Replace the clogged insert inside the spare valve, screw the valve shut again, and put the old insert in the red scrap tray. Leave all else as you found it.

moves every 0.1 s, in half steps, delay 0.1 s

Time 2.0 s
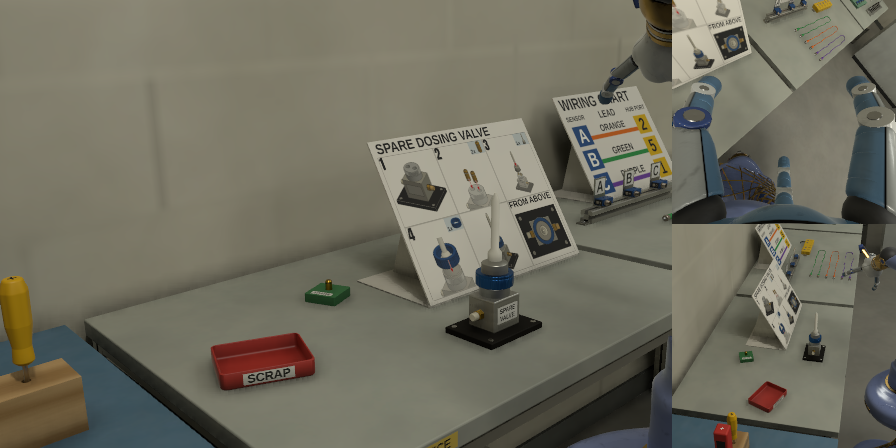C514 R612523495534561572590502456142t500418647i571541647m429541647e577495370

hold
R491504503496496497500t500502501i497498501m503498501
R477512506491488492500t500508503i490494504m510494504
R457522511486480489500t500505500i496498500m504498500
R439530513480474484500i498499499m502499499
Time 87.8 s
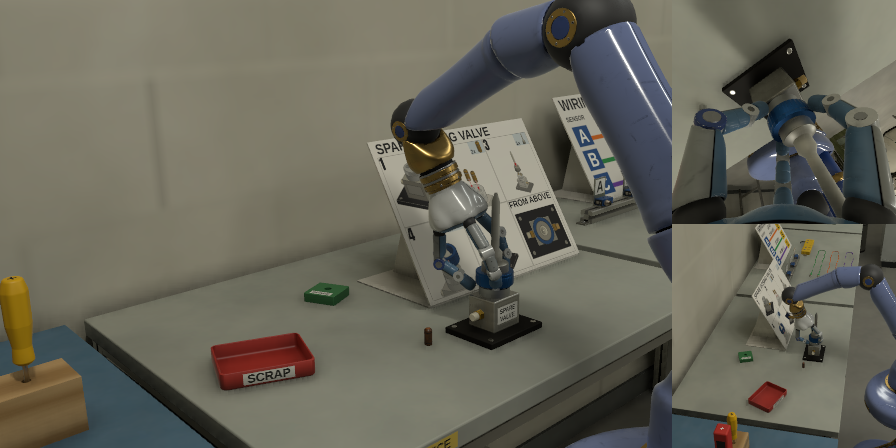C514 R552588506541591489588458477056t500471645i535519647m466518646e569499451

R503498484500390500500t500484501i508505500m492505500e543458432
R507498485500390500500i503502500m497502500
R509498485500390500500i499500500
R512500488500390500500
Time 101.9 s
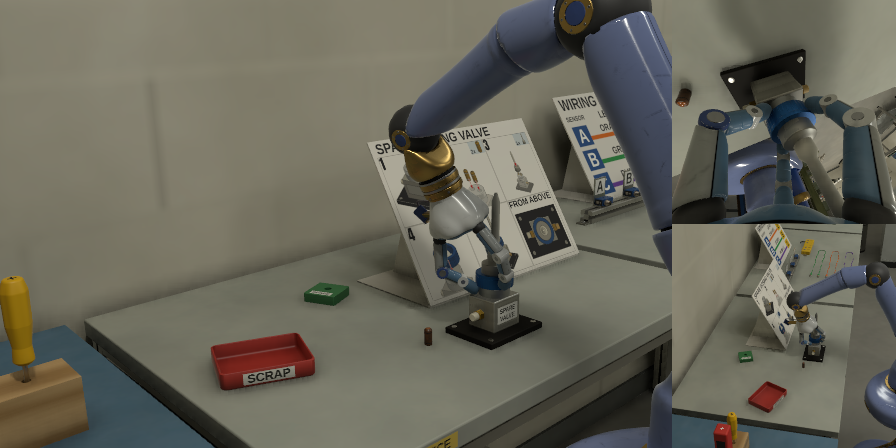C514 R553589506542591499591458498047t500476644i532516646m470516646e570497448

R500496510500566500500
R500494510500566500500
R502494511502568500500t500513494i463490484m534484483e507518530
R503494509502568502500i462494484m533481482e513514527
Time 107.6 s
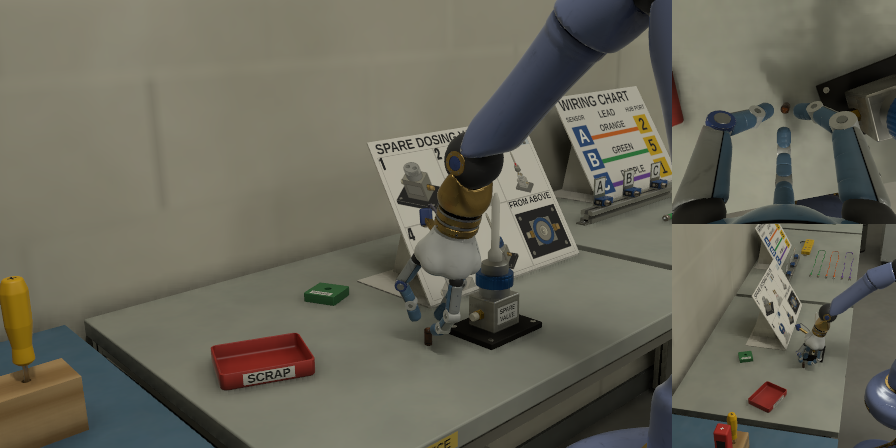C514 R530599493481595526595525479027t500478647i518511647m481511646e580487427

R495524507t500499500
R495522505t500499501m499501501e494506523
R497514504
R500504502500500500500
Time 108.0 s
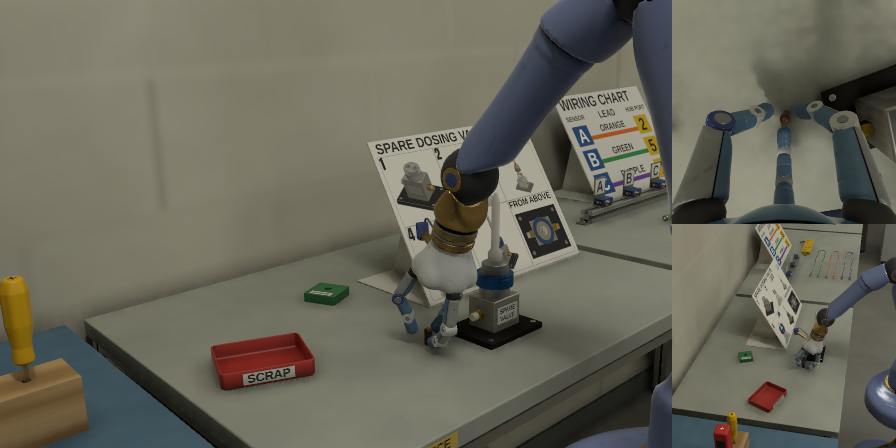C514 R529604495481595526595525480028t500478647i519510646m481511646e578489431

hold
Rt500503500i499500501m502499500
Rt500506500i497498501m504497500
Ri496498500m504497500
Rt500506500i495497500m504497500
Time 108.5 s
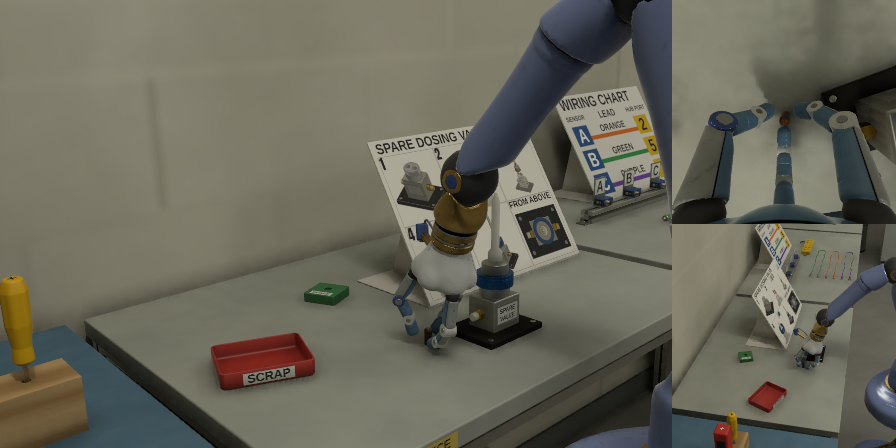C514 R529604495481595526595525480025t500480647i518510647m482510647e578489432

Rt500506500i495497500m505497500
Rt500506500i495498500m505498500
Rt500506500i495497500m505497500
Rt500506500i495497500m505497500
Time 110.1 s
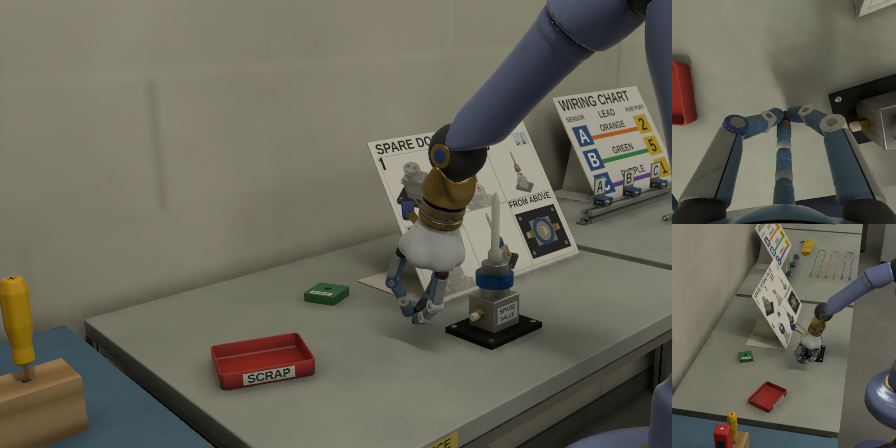C514 R522594493480595525596524487006t500491646i511506646m490506646e579487428

R383486475506458499500
R381490475506458499500
R383496473506458499500
R383500473508458499500
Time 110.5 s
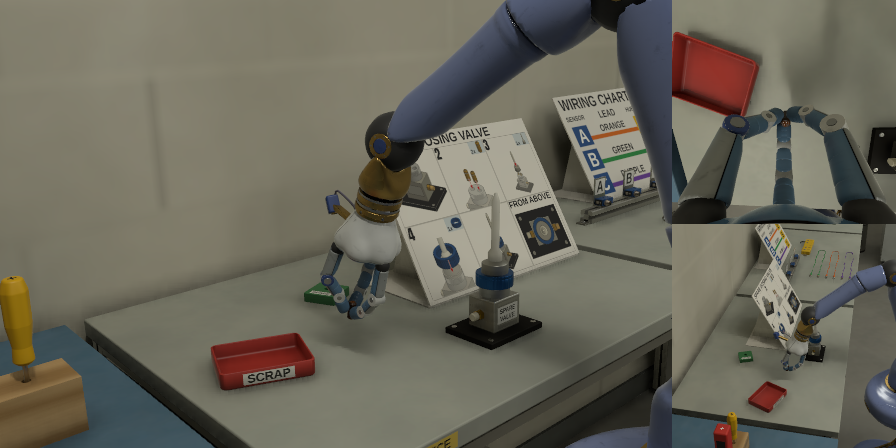C514 R498590488474594522596522517006t500491646i511506646m490506646e571490433

R388502476508460499500
R402506478508466499500e452532530
R431516486506476501500e463528524
R461526493504486503500
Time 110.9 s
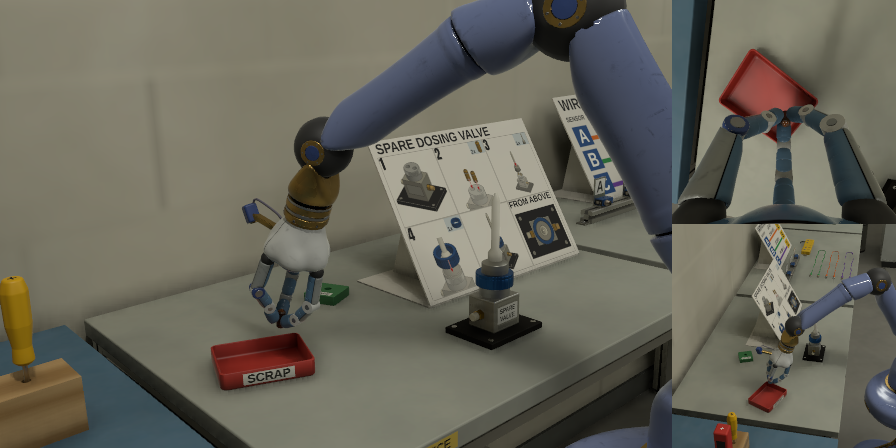C514 R474591482471594519588518545006t500491646i511506646m490506646e559497439

R482520497
hold
hold
hold
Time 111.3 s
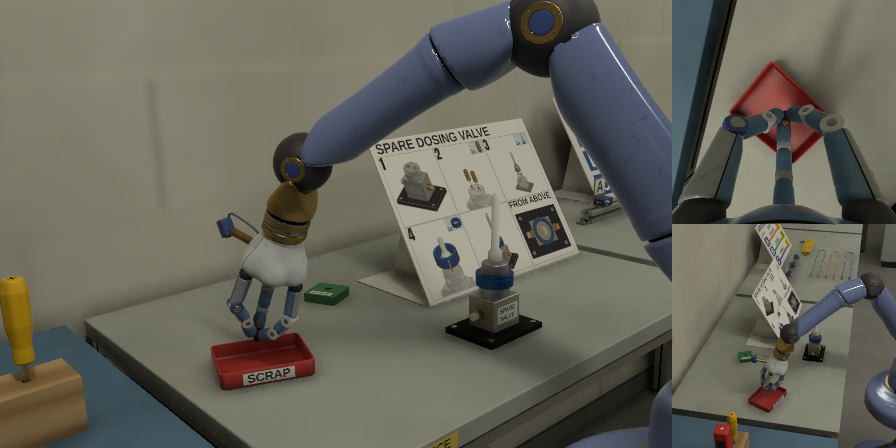C514 R468595481469593519584518551006t500491646i511506646m490506646e555500441

hold
R502512500
R502524498
R500528498
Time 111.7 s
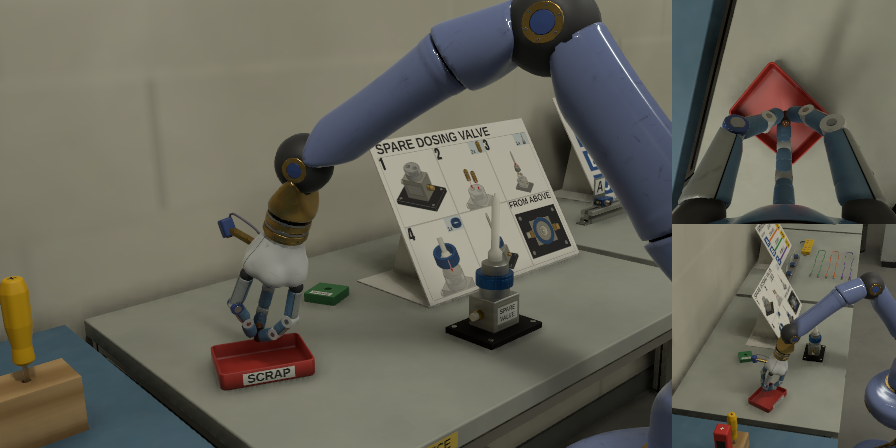C514 R468596481469593519584518550006t500491646i511506646m490506646e555500441

R500524500
R502520500
R500518500t500507496i489495494m511495494
R500512500t500502499i496498498m504498498
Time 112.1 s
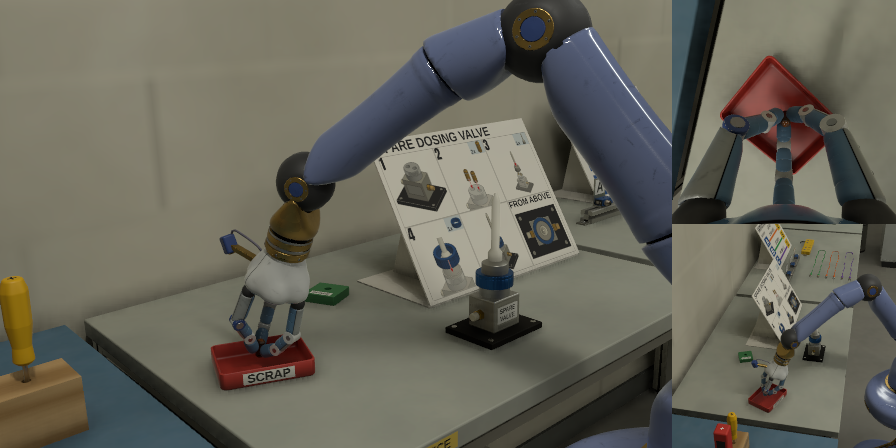C514 R469601481469593519584518550006t500491646i511506646m490506646e553501442

Rt500499500i501500500m499500500
Rt500499500i501501500m499501500
Rt500498500i501501500m498501500
Rt500498500i502501500
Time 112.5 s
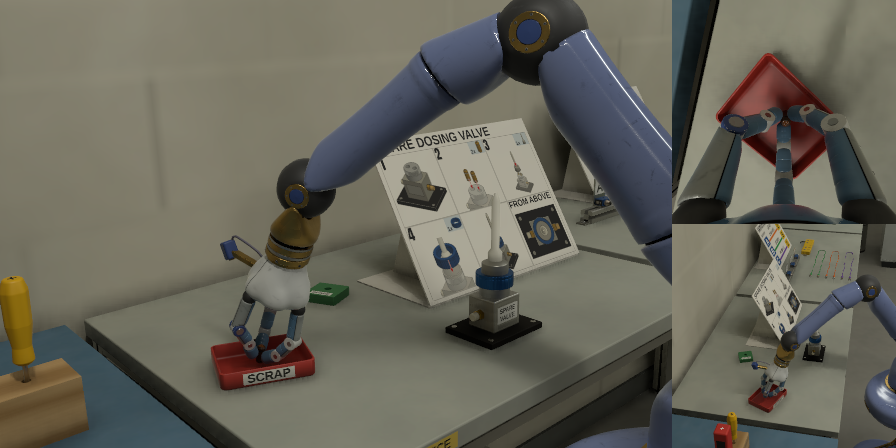C514 R469603481469593519584518550010t500489647i512507647m488507647e552502442

Rt500493500i505503500m495503500
Rt500493500
Ri503502500
hold
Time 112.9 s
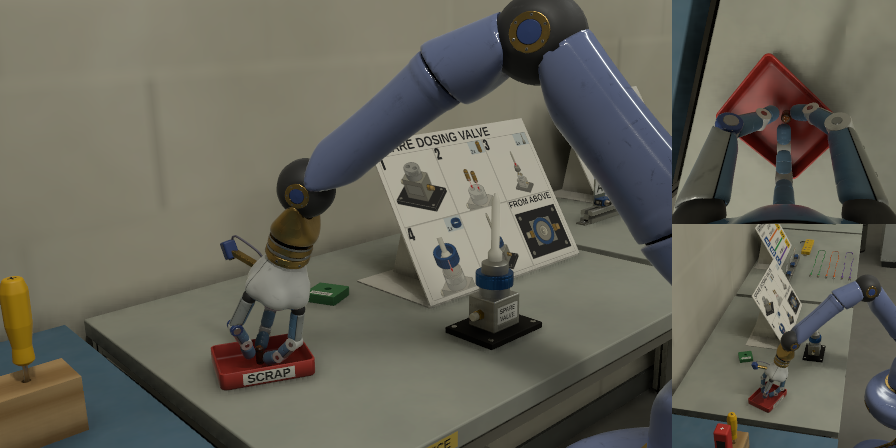C514 R468603481469593519584518550019t500483647i516509647m485509647e552502442

Rt500499500
hold
hold
R505482497t500499500
R509464496t500497500i502501500m498501500
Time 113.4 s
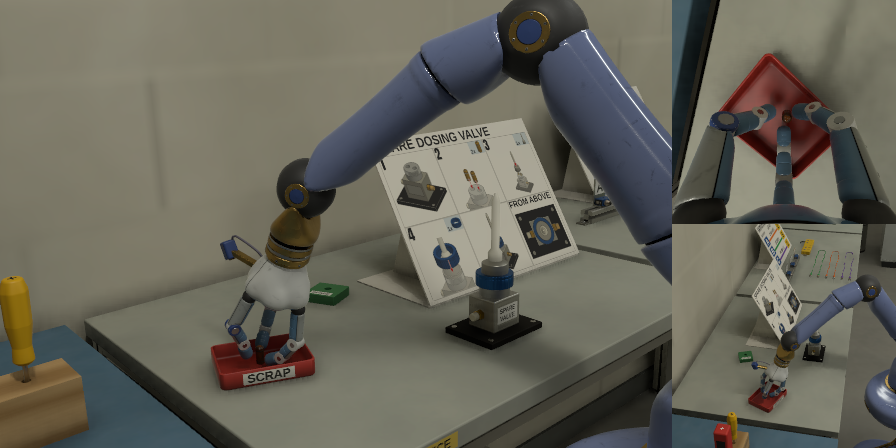C514 R469602481469593519584518550023t500481647i517510647m483510647e552502442

R511450494
R511442494
R514432492t500493500i506504500m494504500
R516426491t500498500i502502500m498502500
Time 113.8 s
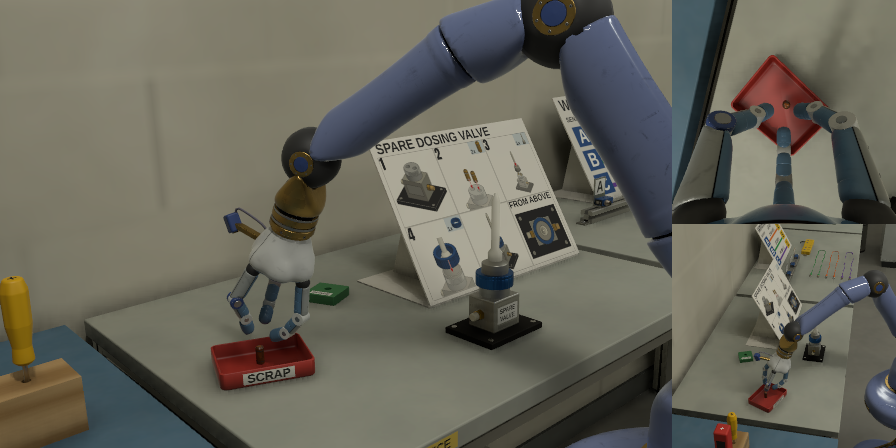C514 R471593480468593519584518550027t500478647i518511647m481511647e557498439

R516424491t500493500i507504500m494504500
R516426491t500498500i502501500m498501500
R516434493t500493500i507503500m493503500
R511446494t500490500i510505500m490505500
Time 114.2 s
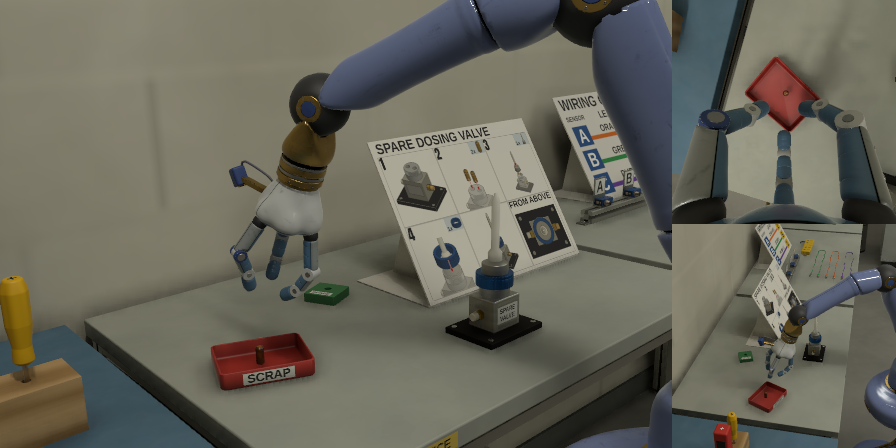C514 R474575478468593519584519550040t500472647i524514647m476514647e564493433

R507470497t500486500i513507500m487507500
Rt500489500i510506500m490506500
hold
R498500500
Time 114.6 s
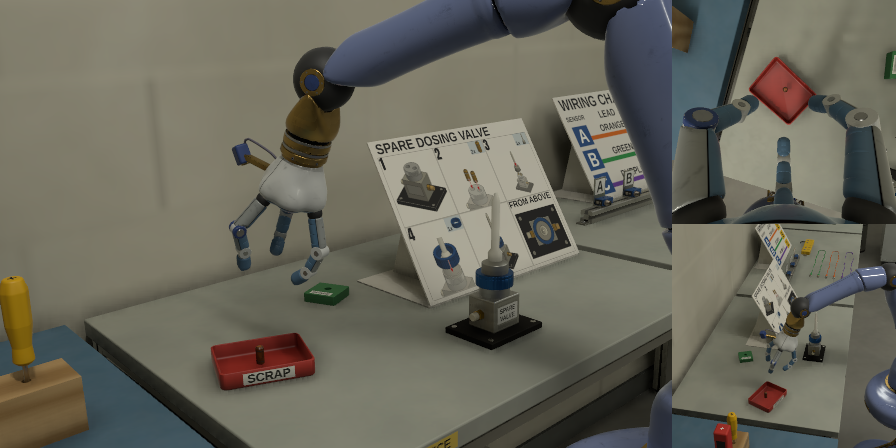C514 R476569477468593519584518550067t500458647i536520647m464520647e567491431

hold
hold
hold
hold
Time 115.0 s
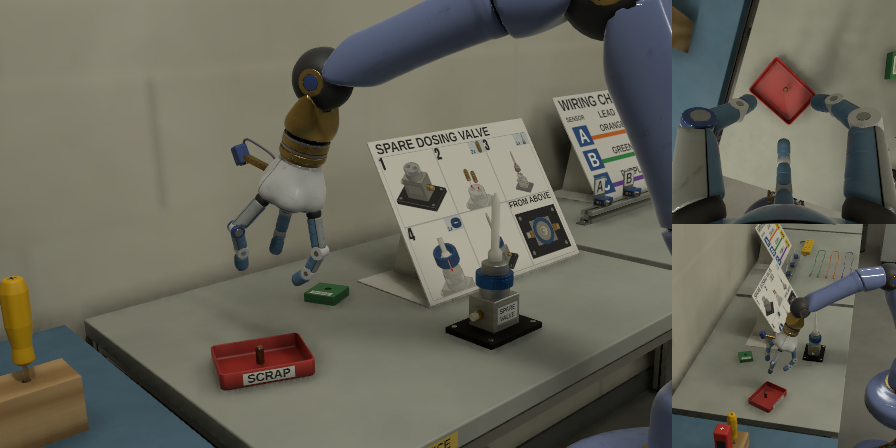C514 R476569477469593519584518550070t500457647i537521647m463521647e567491431

hold
hold
hold
hold
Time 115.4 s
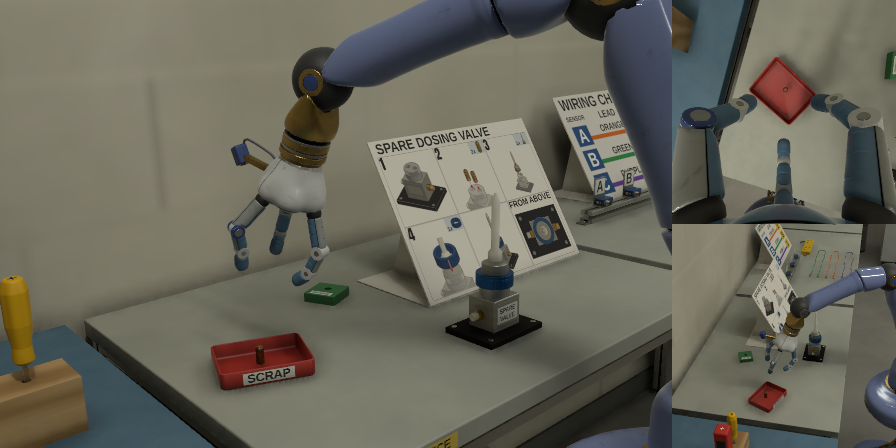C514 R476569477469593519584518550070t500457647i537521647m463521647e567491431

hold
hold
hold
hold
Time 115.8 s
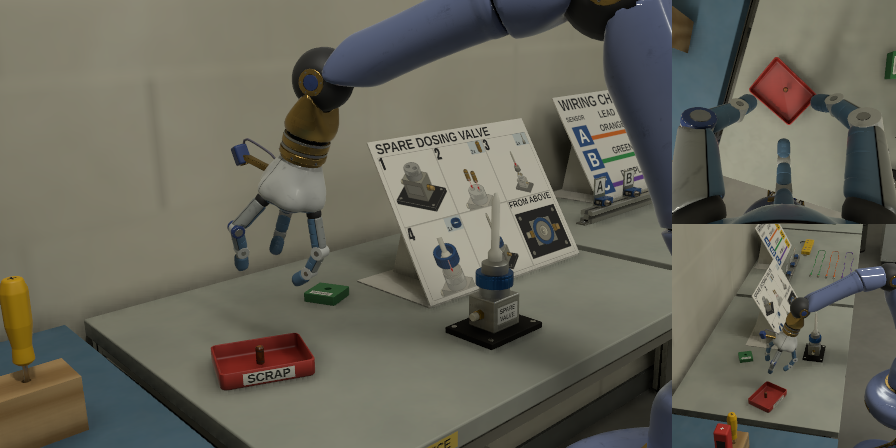C514 R476569477469593519584518550070t500457647i537521647m463521647e567491431

done
